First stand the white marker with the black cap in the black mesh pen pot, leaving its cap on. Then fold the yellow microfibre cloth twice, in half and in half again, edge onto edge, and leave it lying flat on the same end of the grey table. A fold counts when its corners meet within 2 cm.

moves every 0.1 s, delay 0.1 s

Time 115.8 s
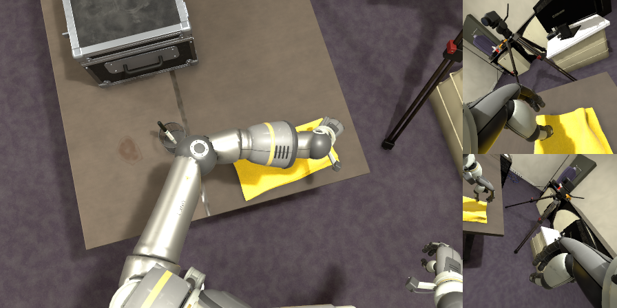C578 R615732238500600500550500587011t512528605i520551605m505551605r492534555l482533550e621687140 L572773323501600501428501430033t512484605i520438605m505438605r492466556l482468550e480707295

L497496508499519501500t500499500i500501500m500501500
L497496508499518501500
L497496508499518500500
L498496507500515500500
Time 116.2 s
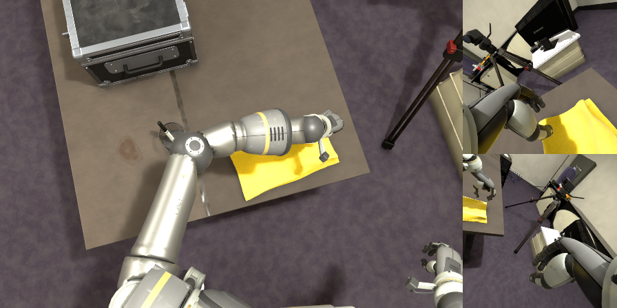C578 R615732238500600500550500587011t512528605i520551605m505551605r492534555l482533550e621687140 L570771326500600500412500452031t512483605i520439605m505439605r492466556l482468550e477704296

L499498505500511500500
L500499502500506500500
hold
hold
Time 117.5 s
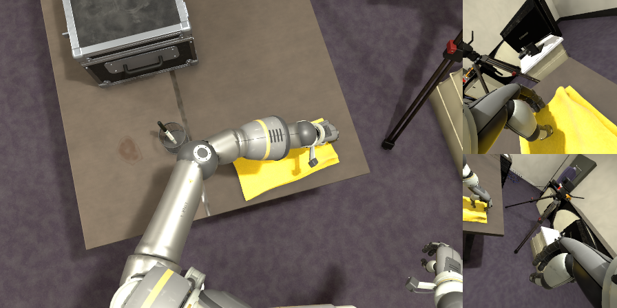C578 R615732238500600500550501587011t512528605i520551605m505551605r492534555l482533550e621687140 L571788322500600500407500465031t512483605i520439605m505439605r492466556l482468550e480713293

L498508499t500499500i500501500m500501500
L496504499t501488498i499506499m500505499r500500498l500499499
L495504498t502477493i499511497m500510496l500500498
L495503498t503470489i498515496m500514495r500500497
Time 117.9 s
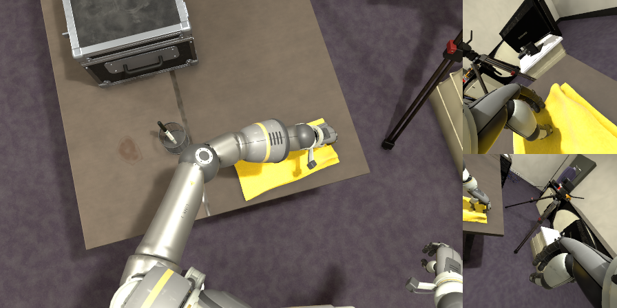C578 R615732238500600500550500587011t512528605i520551605m505551605r492534555l482533550e621687140 L570790322500600500406500465027t512480604i520441605m505440605r492466556l482467550e480715292

L495502498i499512496m500512496l501500498
L495501499i499510497r500500498l501499498
L495502499t502484493i499511497m499509498r500500498
L496502499t502483492i499512497m499509497r500500498l500500498
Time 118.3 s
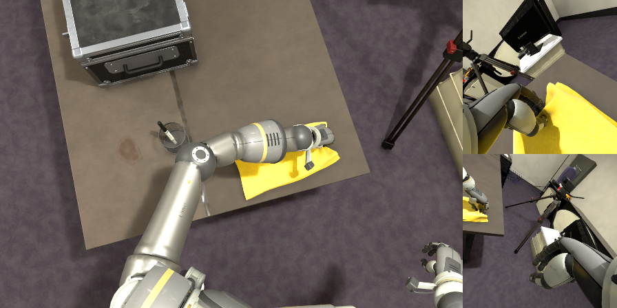C578 R615732238500600500550501587011t512528605i520551605m505551605r492534555l482533550e621687140 L569791321500600500406500465004t513465601i519448603m506449602r492466553l483467547e478715293

Lt502482492m499510497r500500498l500500498
Lt503481491i499513496m500510496r500500498
Lt503480491m500511496r500500498l500499498
Lt503479490i498513495r500500498
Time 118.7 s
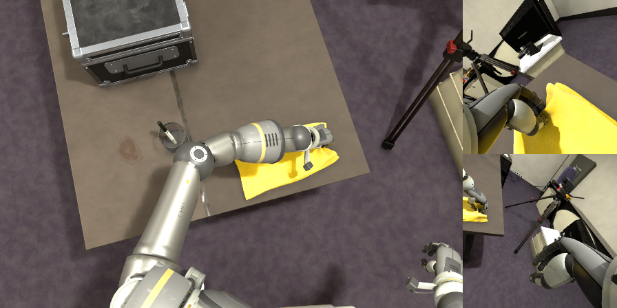C578 R615732238500600500550500587011t512528605i520551605m505551605r492534555l482533550e621687140 L568791321500600500406500465003t514466602i520449604m506450603r492466550l482467545e478715293

Li497513495m498511495r500499498
Lt502478489i497514495m498512495l500499499
hold
Lr500499499
Li498514495
hold
Li498515494m499512494r499499499
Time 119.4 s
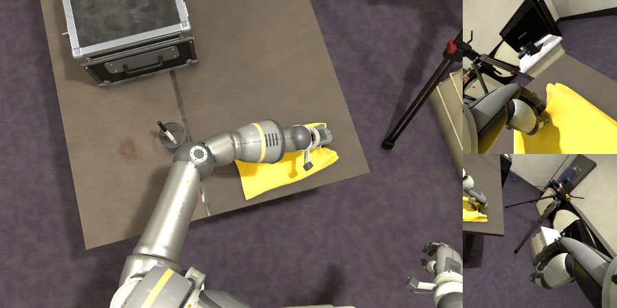C578 R615732238500600500550500587011t512528605i520551605m505551605r492534555l482533550e621687140 L568791321501600500406501465003t513466602i519450605m505452604r492465547l482465543e478715293

Lt503477488
Lm500512494
hold
hold
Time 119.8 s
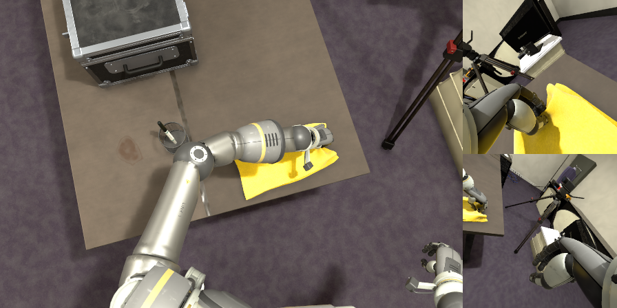C578 R615732238500600500550500587011t512528605i520551605m505551605r492534555l482533550e621687140 L568791321501600500406501465002t513466603i520451605m504452604r491464547l482465543e478715293

hold
L490491496500500499500t503476488
L481479493501500497500
L475469492502500495500
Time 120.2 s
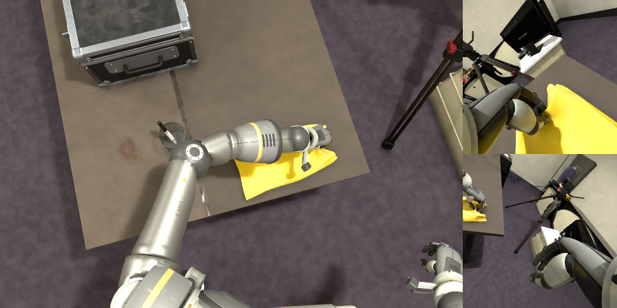C578 R615732238500600500550501587011t512528605i520551605m505551605r492534555l482533550e621687140 L567790320501600500406501465002t514466603i520451605m506452604r491464547l482465543e475714294

L474465490502500495500e457483509
L472464490501500495500i497515494e457483506
L471465490501500495500m498512494e457485503
L469468488502500494500e455489499
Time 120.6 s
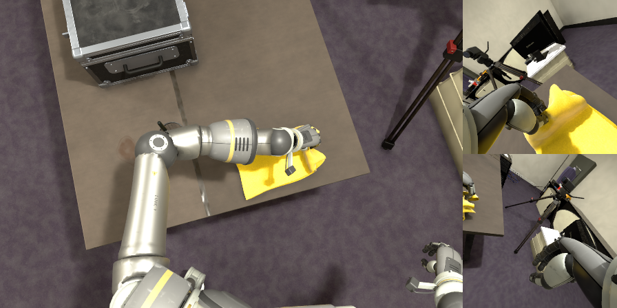C578 R615732238500600500550500587011t512528605i520551605m505551605r492534555l482533550e621687140 L556775316508600503407509465002t514466603i520450605m506452604r491464547l482465543e457707298

L467473487502500493500
L463484486502500492500
L462494486503500492500
L475500490
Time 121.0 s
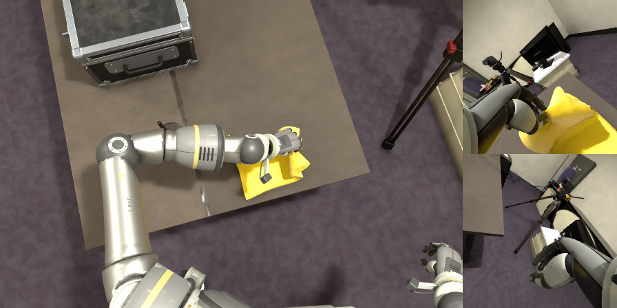C578 R615732238500600500550500587011t512528605i520551605m505551605r492534555l482533550e621687140 L542764311518598507408520465001t513466603i519450605m502453604r491464547l482465543e437705296

L491500496
hold
hold
hold
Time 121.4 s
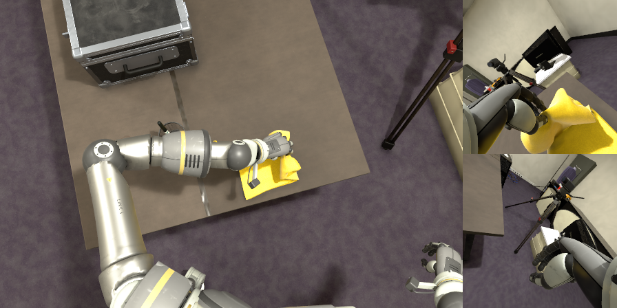C578 R615732238500600500550501587011t512528605i520551605m505551605r492534555l482533550e621687140 L536764309522597508409524465001t513465603i519450606m502453604r491464547l482465543e429706293

hold
hold
hold
hold
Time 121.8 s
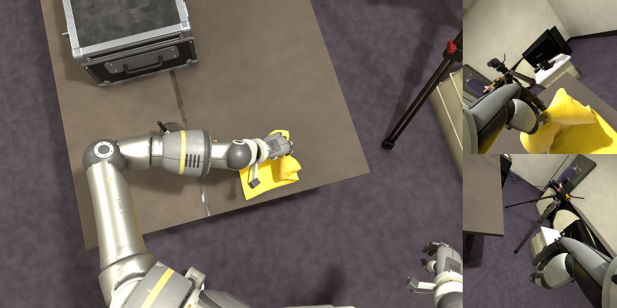C578 R615732238500600500550500587011t512528605i520551605m505551605r492534555l482533550e621687140 L536764309522597508409524465001t513465603i519450606m502453604r491464547l482465543e429706293

hold
L500501500500500499500
hold
hold
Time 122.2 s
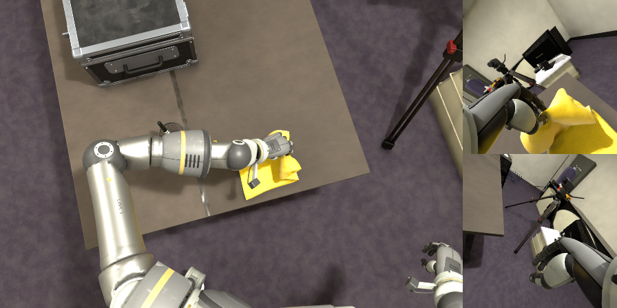C578 R615732238500600500550500587011t512528605i520551605m505551605r492534555l482533550e621687140 L536764308523597508409524466001t513465603i519450606m502453604r491464547l482465543e429706293

hold
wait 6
L491506497501500498500
L481513493502500496500
L475519491502500494500
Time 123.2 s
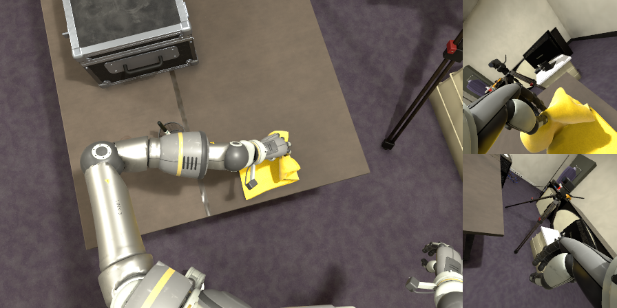C578 R615732238500600500550501587011t512528605i520551605m505551605r492534555l482533550e621687140 L533766308525597509410526466001t513465603i519450606m502453604r491464547l482465543e427707292

L475521490502500494500
L475523490502500494500m502512494
L477524491502500495500
L481522493501500496500i498516493
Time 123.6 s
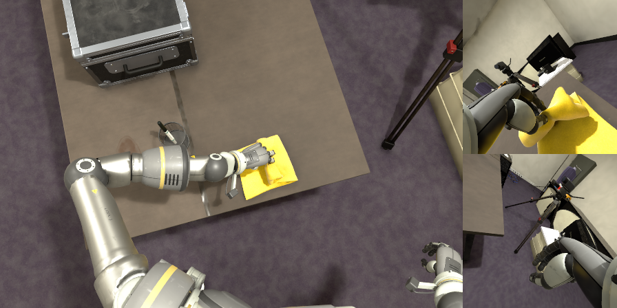C578 R615732238500600500550501587011t512528605i520551605m505551605r492534555l482533550e621687140 L524773304532594512412534467001t513465602i519450606m502453604r491464547l482465543e416713284

L486517495501500497500t503477488
L492509497501500498500
hold
hold
